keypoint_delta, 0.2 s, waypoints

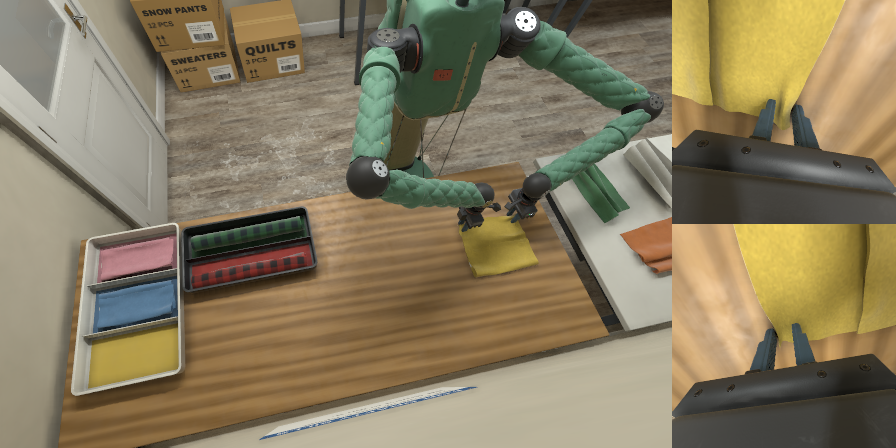R 517 1258 592, 2 100 -10, 22 -10 -97, 23. L 722 1258 632, 2 100 -9, -22 10 97, 24. Base. Camera 1272, 1 90 43, 100 -1 0

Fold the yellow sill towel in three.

R501502500501501494499501502 L500502500500499494498499503 B500500500
